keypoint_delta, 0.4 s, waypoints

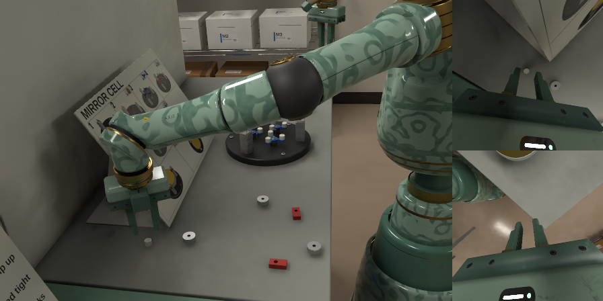R 293 429 1481, 0 100 0, -71 0 71, 22. L -202 540 716, -4 99 13, 96 0 28, 30. Base. Camera 587, -4 48 88, 100 8 0

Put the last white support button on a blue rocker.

R500500500 L499531500 B500500500
